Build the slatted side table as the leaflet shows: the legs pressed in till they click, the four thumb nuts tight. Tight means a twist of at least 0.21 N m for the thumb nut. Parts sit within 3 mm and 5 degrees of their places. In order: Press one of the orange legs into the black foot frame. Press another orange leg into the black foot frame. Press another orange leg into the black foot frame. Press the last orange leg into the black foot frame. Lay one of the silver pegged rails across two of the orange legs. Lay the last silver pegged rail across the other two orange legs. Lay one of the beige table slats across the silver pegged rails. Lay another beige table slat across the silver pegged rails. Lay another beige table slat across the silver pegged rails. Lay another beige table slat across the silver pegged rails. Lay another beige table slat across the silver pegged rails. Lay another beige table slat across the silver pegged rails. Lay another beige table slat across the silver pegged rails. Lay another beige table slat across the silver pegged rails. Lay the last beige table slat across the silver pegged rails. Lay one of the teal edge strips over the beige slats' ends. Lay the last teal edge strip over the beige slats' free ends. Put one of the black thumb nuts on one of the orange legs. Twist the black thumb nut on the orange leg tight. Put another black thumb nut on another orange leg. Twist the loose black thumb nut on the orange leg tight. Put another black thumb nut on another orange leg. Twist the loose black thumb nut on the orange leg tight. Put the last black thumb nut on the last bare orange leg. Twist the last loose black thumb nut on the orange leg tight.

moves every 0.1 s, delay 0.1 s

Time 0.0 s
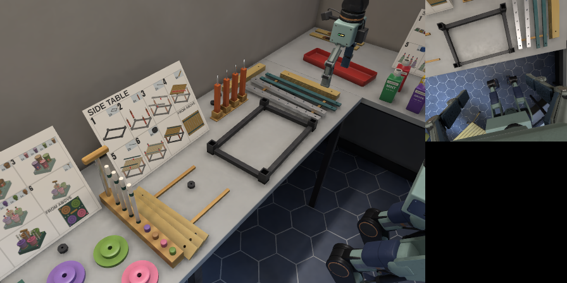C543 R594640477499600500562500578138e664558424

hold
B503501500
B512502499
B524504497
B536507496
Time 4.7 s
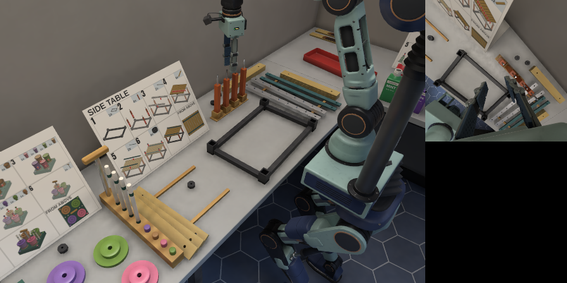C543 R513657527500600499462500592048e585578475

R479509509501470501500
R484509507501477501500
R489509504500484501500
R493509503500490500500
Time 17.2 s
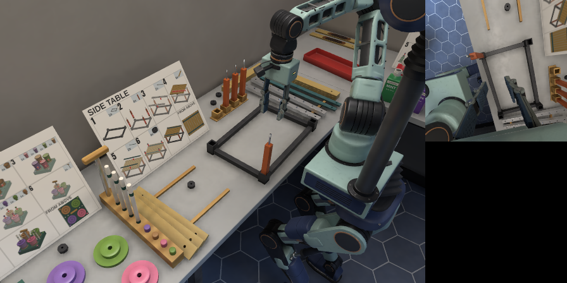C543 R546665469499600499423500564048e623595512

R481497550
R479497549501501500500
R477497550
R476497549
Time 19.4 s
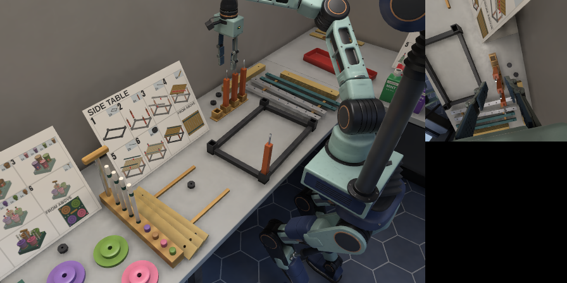C543 R513664542500600500426500567048e598611526

R499517500
R499525501
R500530500e504513509
R500532500
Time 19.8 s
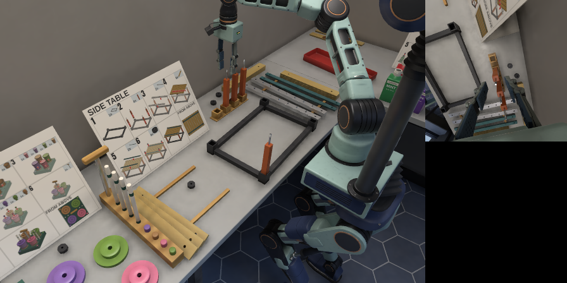C543 R512670542500600500426500567048e599613527

R500531500
R500529500
R500526500
R500520500
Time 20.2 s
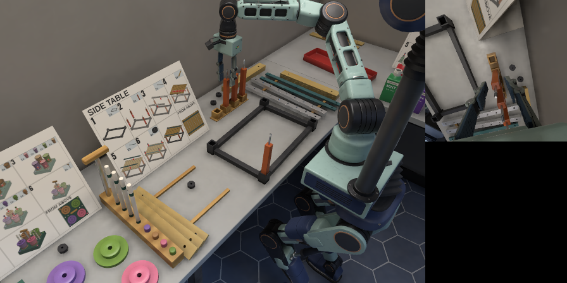C543 R512685542500600500426500567048e600619531

R500513500e502508504
R500508500
R500505500
hold
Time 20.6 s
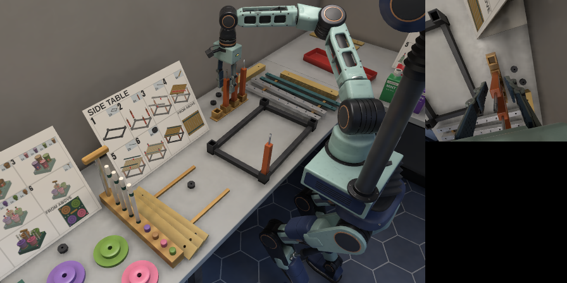C543 R512691542500600500426500567048e600621532

hold
R500500500499500500460
R500500500499500500460
R500500500500500500460
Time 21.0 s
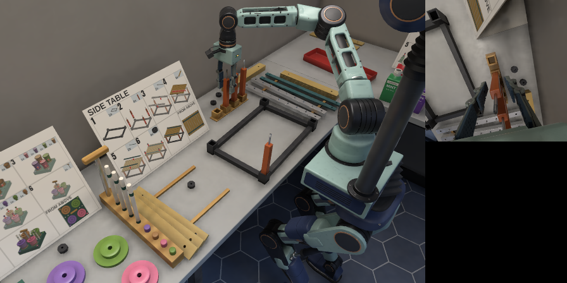C543 R512691542500600500426500567046e600621532

R500500500500500500463
hold
hold
hold
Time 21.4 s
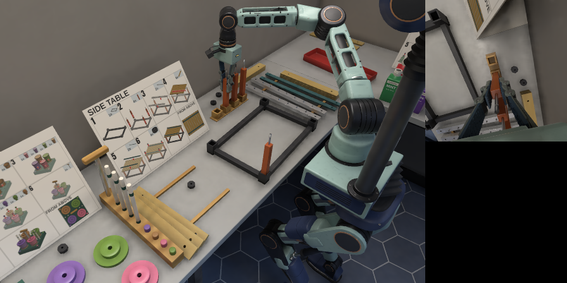C543 R512691542500600499426501567019e600621532

hold
R500491500
R500481500
R500474500
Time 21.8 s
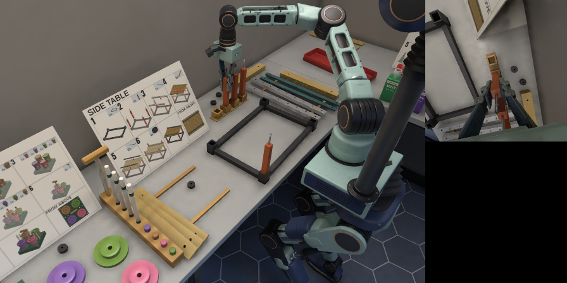C543 R512688542500600499426501567019e600621532

R501474499
R505478498500503500500e505491496
R512486496501507500500e512492497
R525492492500512500500e525488495
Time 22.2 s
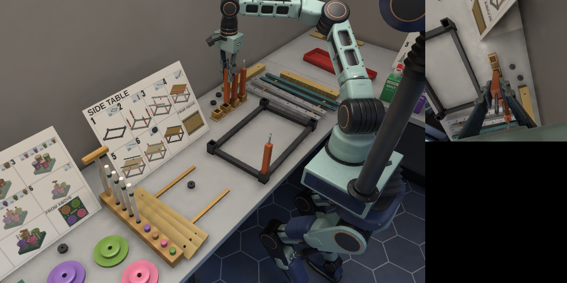C543 R514678541500600500428500570019e601616529

R537495487500518500500e537485492
R544496484499522500500e544483489
R548498483499524499500e547481484
R551499482499525499500e548481479
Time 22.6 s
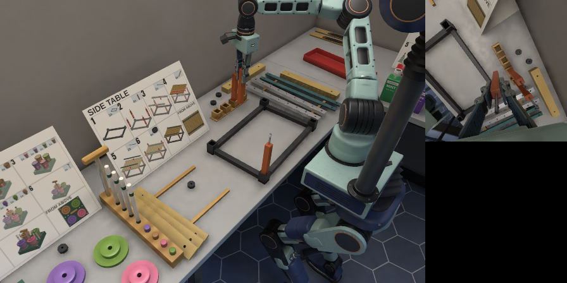C543 R533676535499600501455499589019e622607524

R550499482499525500500e547483476
R549498482499525500500e546484472
R551498482498525499500e545486468
R550499482498525499500e543489466
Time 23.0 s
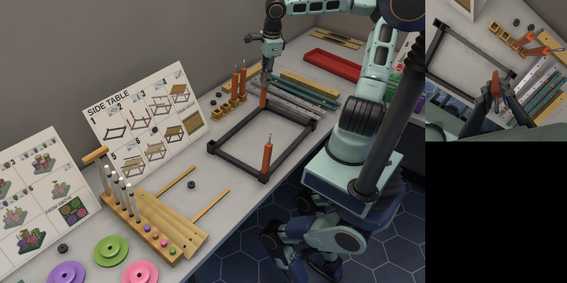C543 R552676528499600501486499599019e638601515

R550499483499525499500e543492463
R550498482499525499500e542495460
R550498482499526499500e541499458
R549499483499525499500
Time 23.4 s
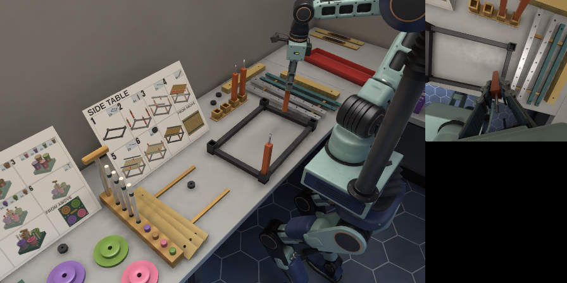C543 R574675520499600500524500597019e657598498

R548499483499524500500
R542500485499521500500
R535501488499518499500
R523503492499512499500
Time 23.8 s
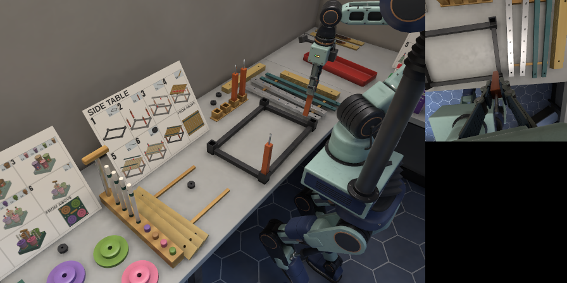C543 R593675513498600500555501584019e674601479

R515505495499508499500
R508505498
R503504499500502500500
R501502500
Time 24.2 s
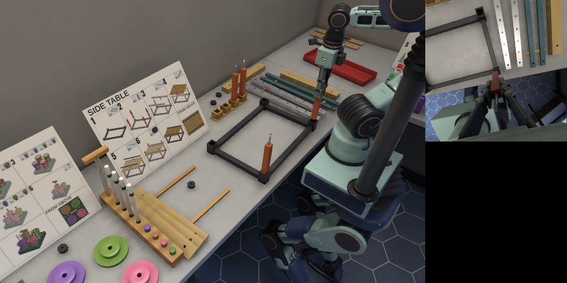C543 R599677512499600499564501577019e679603472

hold
hold
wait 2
R501506501500499500500
R501512502
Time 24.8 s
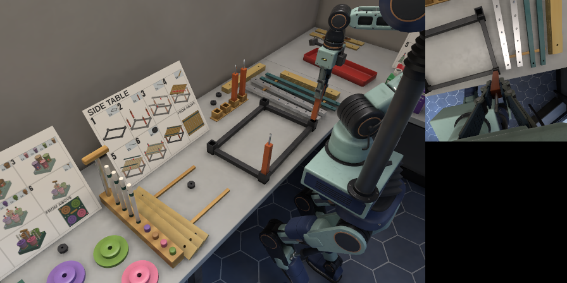C543 R599678512499600500564501577019e679603472

R500517502500499500500
R500518501
R500516500
R500512500
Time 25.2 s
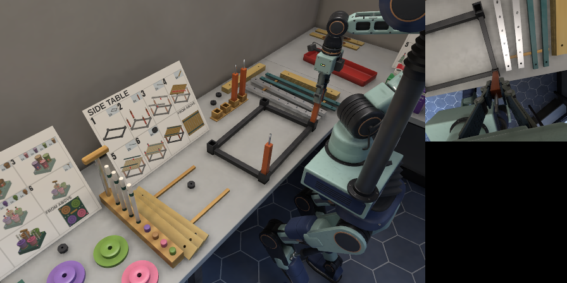C543 R600684512499600499563501578019e679604474

R500509500
R500508500
R500506500
R500505501
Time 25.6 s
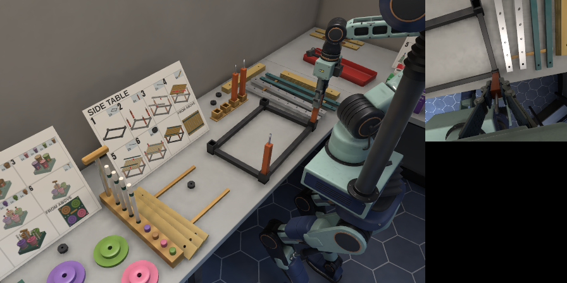C543 R600689512499600499563501578019e678604475

hold
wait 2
R500500501
hold
hold
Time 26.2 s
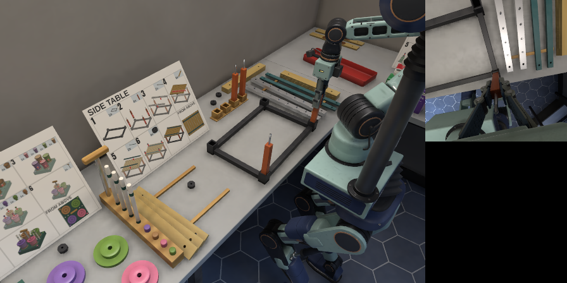C543 R600689512499600499563501578019e678604475

hold
R500500500
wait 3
R500500500500500500521
hold
hold
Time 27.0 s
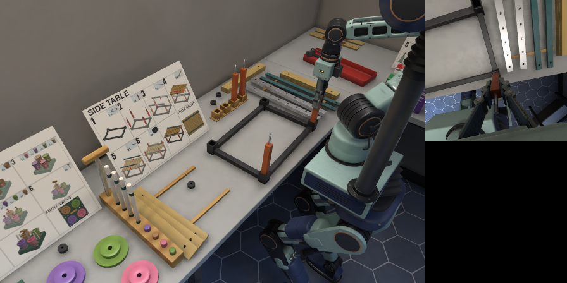C543 R599689512499600500563501578020e678604475

hold
hold
hold
R500499500500500500508
R500493501
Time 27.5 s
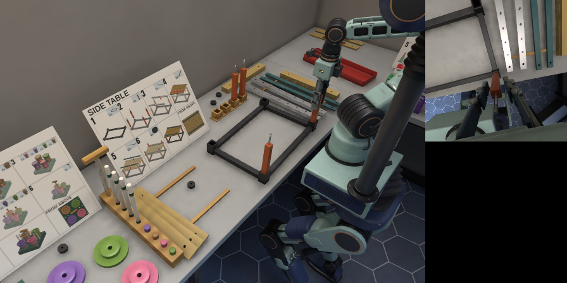C543 R599689512499600500563501578040e678604475

R500484501
R500469502
R497460503500498500500
R488459507500493500500
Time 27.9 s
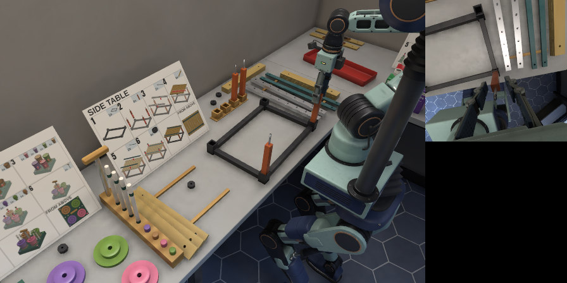C543 R599676513499600500562501579048e678603473

R477466511500487500500
R466477518500481499500
R457487522499476499500
R452493525500474500500
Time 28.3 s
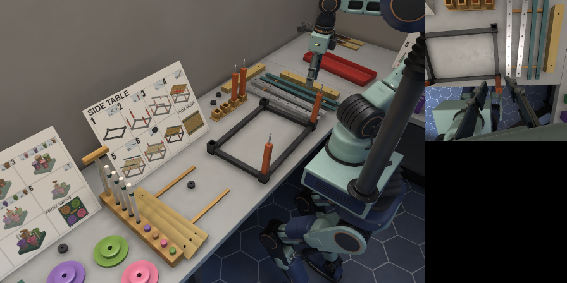C543 R588666519500600500543500590048e672599481

R452495525500473500500
R452496525501472501500
R451497525501472501500e459506542
R452496524501473501500e458510539
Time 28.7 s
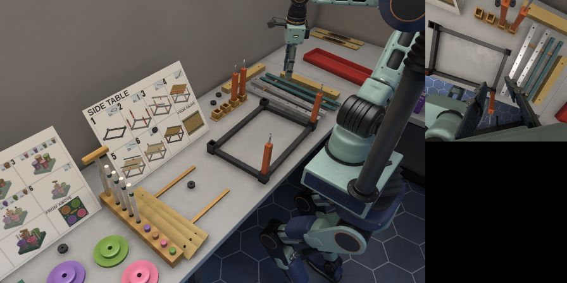C543 R567664529500600499504501600048e653597501

R451496525501473501500e455512536
R451496526501473501500e453514533
R452497525501473501500e453515528
R452497525501473501500e451516524
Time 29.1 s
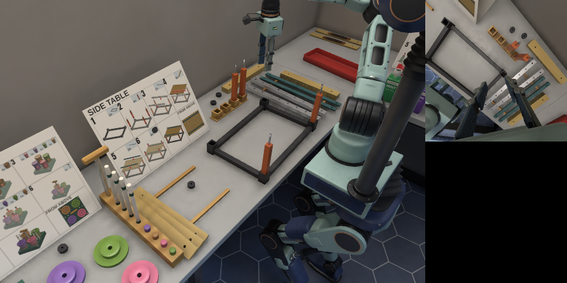C543 R544662541500600498459502591048e628604520

R452497525502474501500e450516520
R458498522502477501500e455514514
R467500518501481501500e463512509
R478505512501487501500e477510506
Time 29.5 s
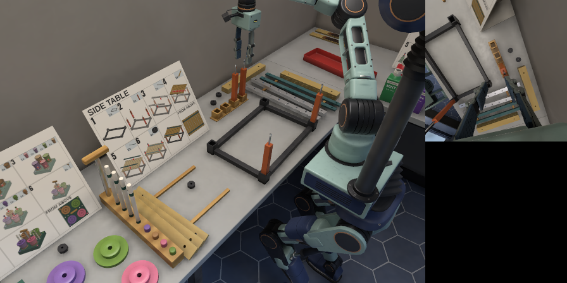C543 R526661550500600498431501572048e608611527

R487508507502493500500e489507504
R495507503502497500500
R498505501501499501500
hold
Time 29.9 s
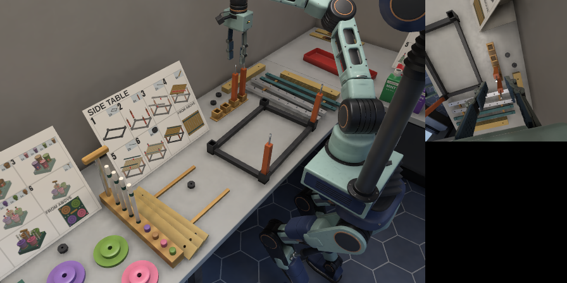C543 R522663552501600500426501567048e605613528

hold
R500500500500500500500
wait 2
R500501500
R500508500
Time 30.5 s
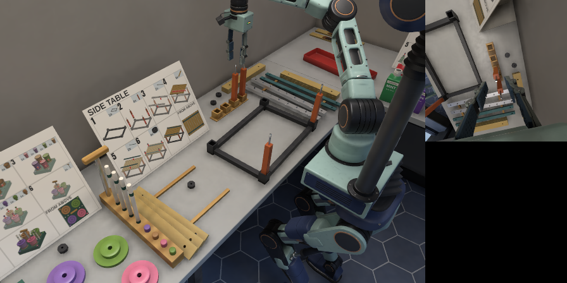C543 R522664552500600500426500567048e605613528

R500516501
R500525501
R500530501
R500532501e505515508
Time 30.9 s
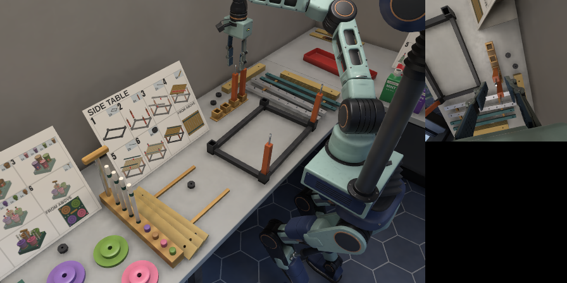C543 R522672552500600500426500567048e606615529

R500531500e504515508
R500530499e504513507
R500525500
R500519500
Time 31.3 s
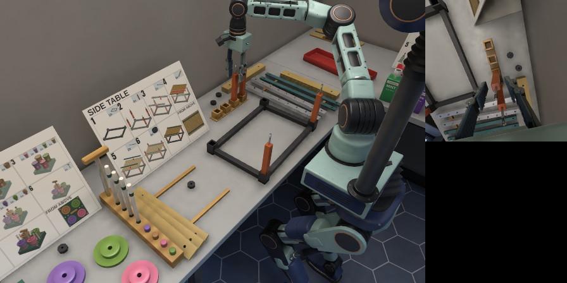C543 R522685552500600500426500567048e608620532

R500513500
R500508500
R500505500
R500502500
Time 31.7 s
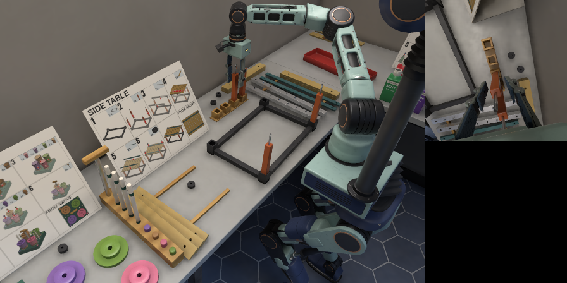C543 R522691552500600500426500567048e608623534

hold
R500500500500500500460
R500500500500500500460
R500500500500500500460
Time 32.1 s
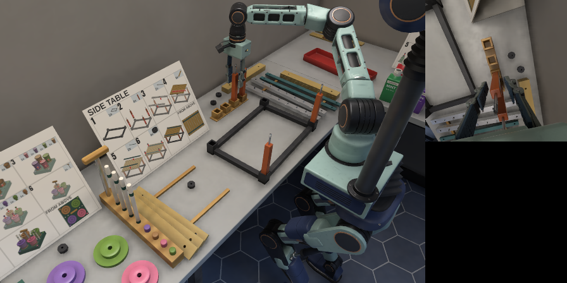C543 R522691552500600500426500567041e609623534

R500500500500500500464
hold
hold
hold
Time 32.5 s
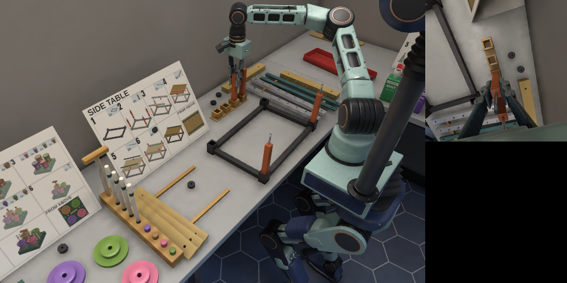C543 R522691552500600500426500567019e609623534

hold
R500491500
R500482500
R500475500e498493496
R500473500
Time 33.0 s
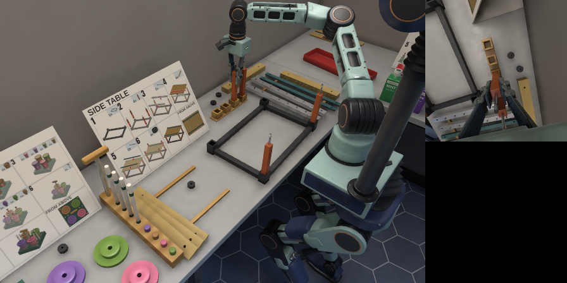C543 R522686552500600500426500567019e608621532

R498478495
R496486488
R492492477500499500500
R489494466e494493496
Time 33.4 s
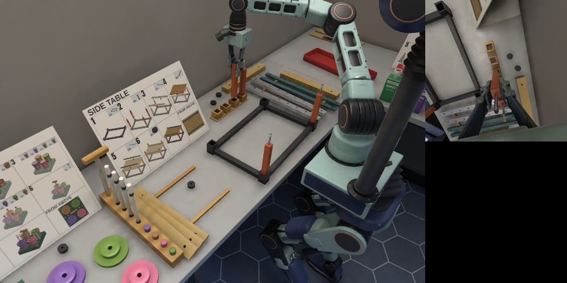C543 R521678550500600500426500567019e607618531

R486496457e491493496
R485498453500499500500e489492494
R484499451e486491493
R484499450499499500500e483492493
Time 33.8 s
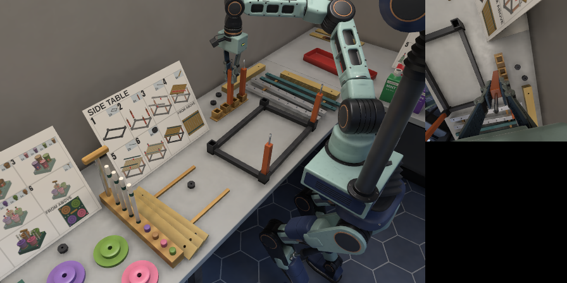C543 R516676532500600501425500566019e604614528

R484498451499499500500e481492492
R484498451499499500500e480493491
R484498452499499500500e479493490
R484498450e476493489
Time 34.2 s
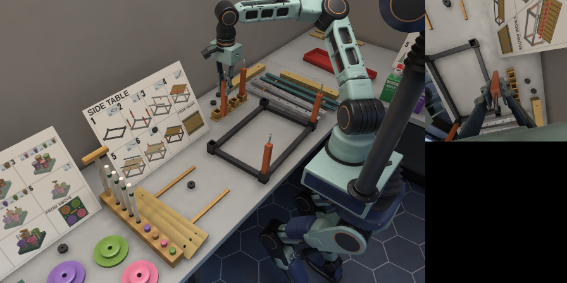C543 R509676511500600500424500565019e596610525

R484498452500499500500e476494488
R484499452e475494486
R486501459499499500500e478496488
R489502467e482498491
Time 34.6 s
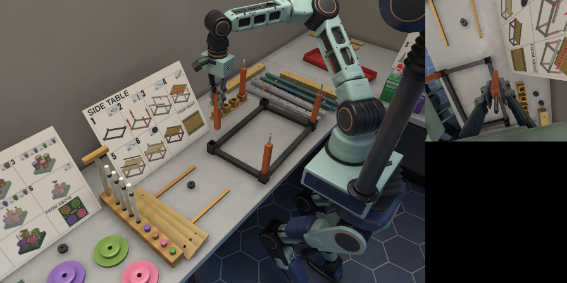C543 R502675489501600501423500564019e585607519

R493504478e488500494
R496504486e493501497
R498504493
R498504498
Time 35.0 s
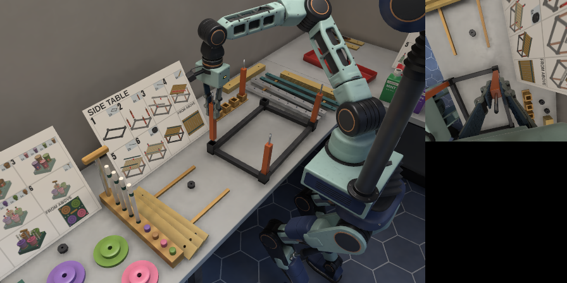C543 R498677478501600500423501564019e578607515

R499503500500499500500
hold
hold
hold
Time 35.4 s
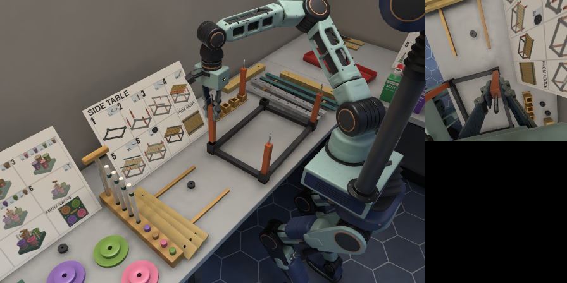C543 R498678478501600500422501563019e578607515

hold
R500506501
R500512501
R500517501
R500518500
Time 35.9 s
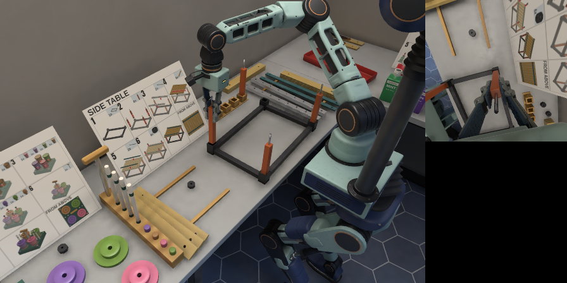C543 R498681478501600500423501563019e577608516

R500516500
R500513500
R500510500e499506504
R500508500
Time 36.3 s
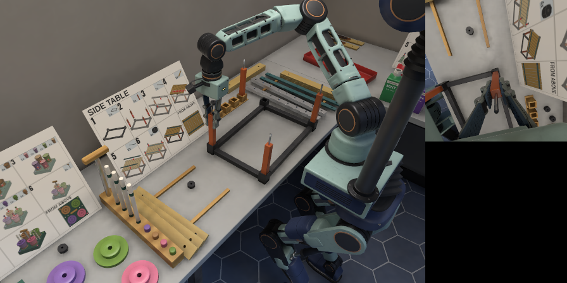C543 R498688478501600500422501563019e577610518

R500506500
R500505500
hold
hold
